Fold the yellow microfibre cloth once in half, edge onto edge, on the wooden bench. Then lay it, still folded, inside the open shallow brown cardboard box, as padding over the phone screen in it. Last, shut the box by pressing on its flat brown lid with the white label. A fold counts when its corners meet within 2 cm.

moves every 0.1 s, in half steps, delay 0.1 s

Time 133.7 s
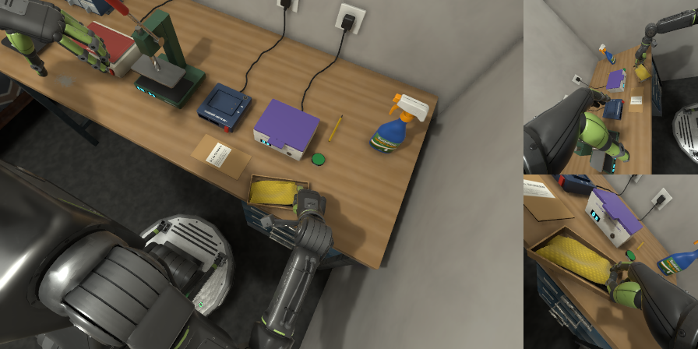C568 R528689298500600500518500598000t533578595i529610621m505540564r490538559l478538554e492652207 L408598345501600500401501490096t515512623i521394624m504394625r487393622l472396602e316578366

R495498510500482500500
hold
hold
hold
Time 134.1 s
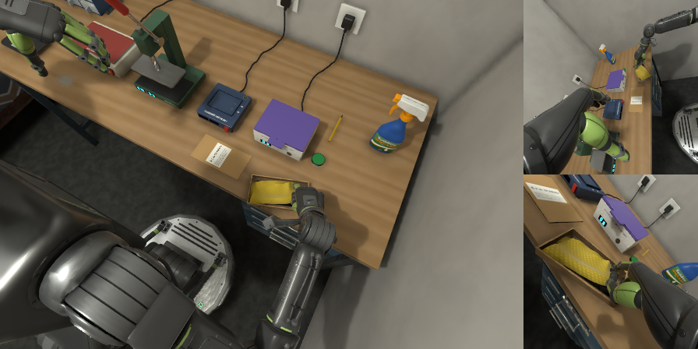C568 R527689300500600500509500600000t533578595i529610621m505540564r490538559l478538554e495650208 L408599345501600500401501490096t515512623i521394624m504394625r487393622l472396602e316578366

R498490501
R498482501i500499501
R499474498
R501470498500502500500
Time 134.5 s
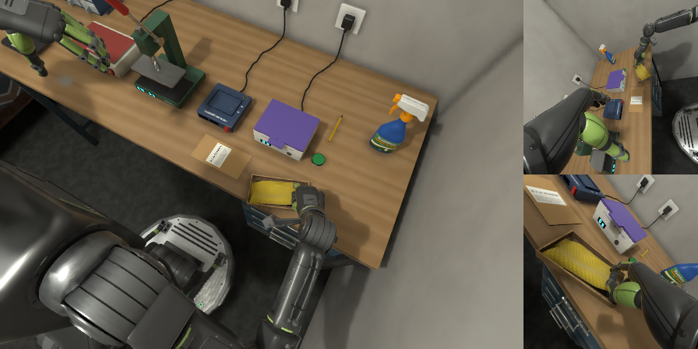C568 R527687300500600500509500600000t533578595i529610622m505540564r490538559l478538554e495650208 L408599345501600500401501490096t515512623i521394624m504394625r487393622l472396602e316578366

R503462495500508500500
R504458493500512500500i500500499
R503474495
hold
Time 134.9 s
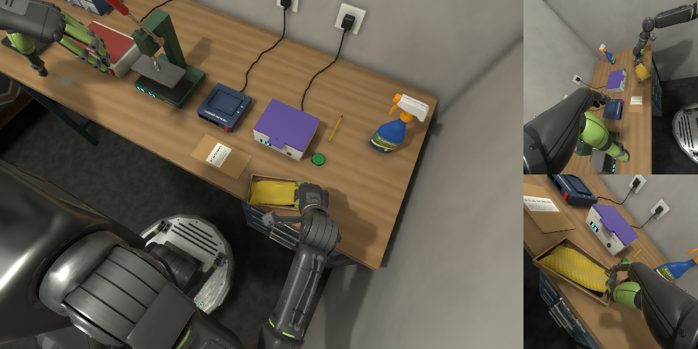C568 R528679299500600501515499599000t533578595i529609622m505540564r490538559l478538554e497648207 L408599345501600500401501490096t515512623i521394624m504394625r487393622l472396602e316578366

Ri500501500
hold
R496498499 L502502499
R483500505499502504500 L519518492501502502500
R469504509500502508500 L537538484501504502500
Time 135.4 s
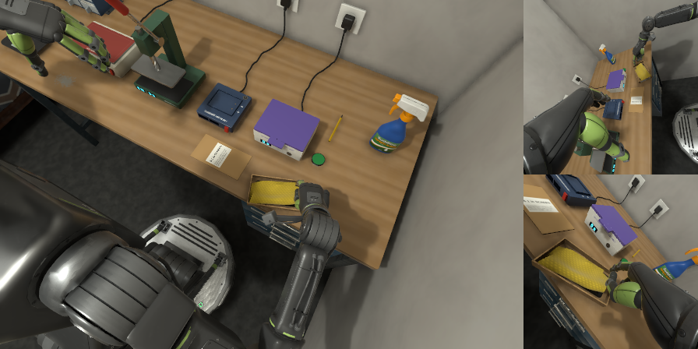C568 R527679299500600500515500599000t533578595i529610621m505540564r490538559l478538554e497648207 L409599345501600500401501490096t515512623i521394624m504394625r487393622l472396602e318578367

R464506513504500511500 L556556477500506500500
R460508514502500512500 L568566471500508500500
R459508517502500512500 L574570469500508500500
R460506514502500512500 L575572471502508499500e588508527
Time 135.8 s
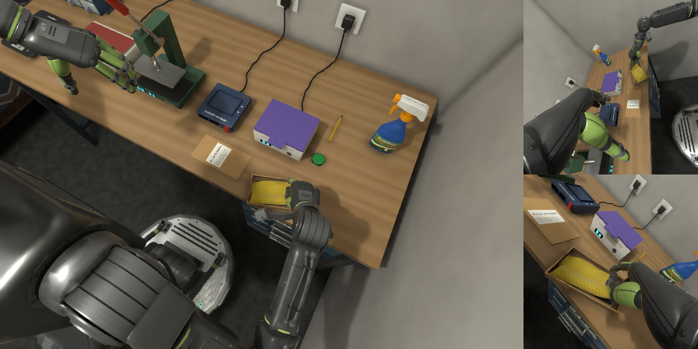C568 R518681302492600501516500599000t533578595i529610621m505540564r490538559l478538554e495651209 L421612340499600500400499495096t515512623i521394624m504394625r487393622l472396602e333580374

R460506514504500511500 L572572469502508499500e591518524
R466504511503500510500 L572572469502508499500e596526519
R479502506 L572572469500508500500
L572572469500508500500
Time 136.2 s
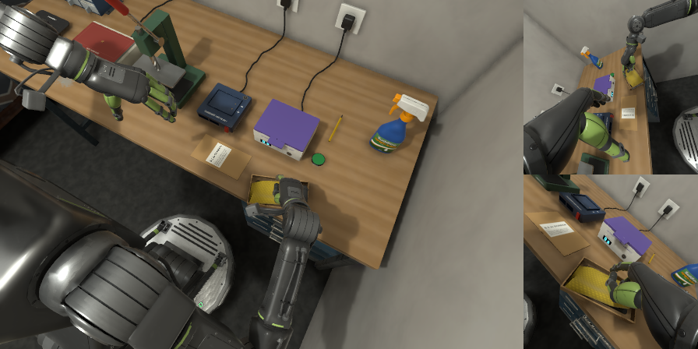C568 R511682304485599503516500599000t533578595i529610621m505540564r490538559l478538554e493653210 L436626334498600501400498500096t515512623i521394624m504394625r487393622l472396602e349583378

L573572471502508499500
L575572471502508499500
L572572469502506499500
L572572469501506498500
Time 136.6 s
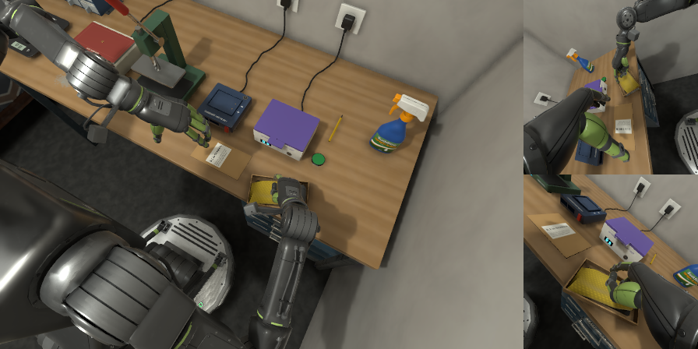C568 R511683305484599503516500599000t533578595i529610621m505540564r490538559l478538554e493653210 L454644327497600501400497507096t515512623i521394624m504394625r487393622l472396602e374594377

L573572471501508498500
L571572472500508500500
R496498499501500502500 L565572474500506500500
L560572477502506499500
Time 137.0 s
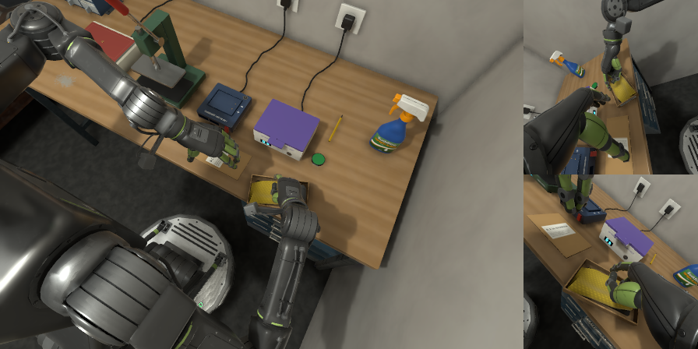C568 R511682305484599503516500599000t533578595i529610621m505540564r490538559l478538554e493653210 L470660320497600501401496513096t515512623i521394624m504394625r487393622l472396602e390604371

L550572485
L537568491
L525562494
L518552499
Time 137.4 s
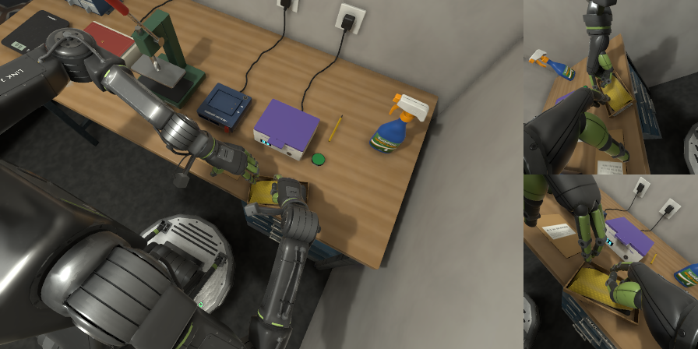C568 R510683305483598503516500599000t533578595i529610621m505540564r490538559l478538554e493653210 L480676317497600502401496515096t515512623i521394624m504394625r487393622l472396602e398613365

L508528500
hold
hold
hold
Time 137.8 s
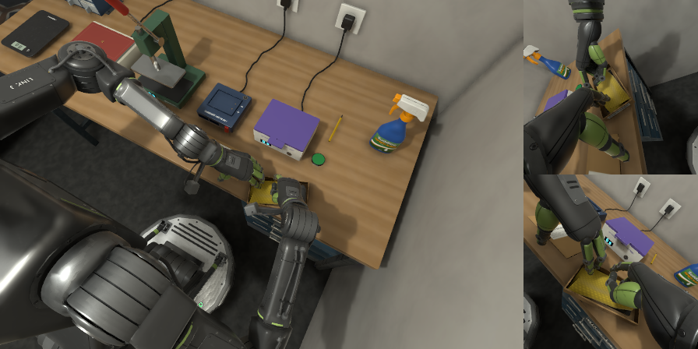C568 R510683305483598503516500599000t533578595i529610621m505540564r490538559l478538554e493653210 L482681317497600502401497515096t515512623i521394624m504394625r487393622l472396602e399616364

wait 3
L496496499
hold
hold
L498498499
hold
R501504498 L501504498500502500500
